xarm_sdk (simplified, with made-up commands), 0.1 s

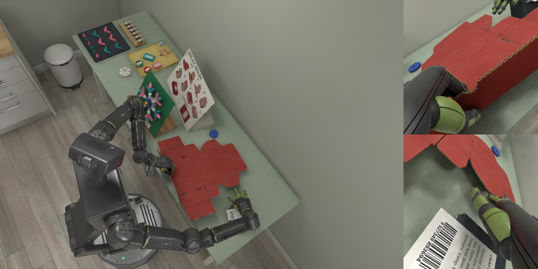R 627 -253 901, 14 -2 -99, 11 99 -1, 29, tips 55 104 74, 26 142 99, 4 153 102, -18 144 98, -40 123 85. L 339 60 912, 13 -29 -95, -99 7 -15, 0, tips 16 -40 124, 21 -53 126, 4 -51 125, -12 -49 121, -28 -49 109. Base. Camera 160 -472 2444, 25 40 -88, 92 -37 10
right.set_servo_cartesian([627.4, -252.9, 901.1, -179.7, 8.2, 173.5])
right.set_gripper_position(256)
right.move_thumb(55.0, 103.8, 74.5)
right.move_index(26.4, 142.1, 98.9)
right.move_middle(4.2, 153.4, 102.0)
right.move_ring(-17.7, 144.5, 97.6)
right.move_little(-40.2, 122.9, 85.1)
left.set_servo_cartesian([339.3, 59.6, 911.9, -170.9, -15.9, -96.7])
left.set_gripper_position(0)
left.move_thumb(15.6, -40.0, 123.9)
left.move_index(21.2, -52.6, 126.0)
left.move_middle(4.0, -51.3, 124.9)
left.move_ring(-12.0, -49.2, 120.8)
left.move_little(-27.8, -48.9, 109.3)
base.move(0.0, 0.0, 0.0)

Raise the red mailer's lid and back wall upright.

right.set_servo_cartesian([628.9, -240.3, 891.2, -179.6, 8.9, 173.4])
right.set_gripper_position(255)
right.move_thumb(55.7, 104.2, 74.6)
right.move_index(26.9, 144.0, 96.3)
right.move_middle(4.2, 153.6, 101.5)
right.move_ring(-17.8, 144.4, 97.7)
right.move_little(-40.2, 123.0, 84.9)
left.set_servo_cartesian([339.2, 59.6, 912.1, -170.9, -16.2, -96.7])
left.set_gripper_position(1)
left.move_thumb(16.0, -69.9, 109.0)
left.move_index(19.2, -31.6, 115.0)
left.move_middle(4.0, -47.3, 122.9)
left.move_ring(-11.5, -46.6, 119.8)
left.move_little(-27.7, -49.5, 109.3)
base.move(0.2, 0.0, 0.0)
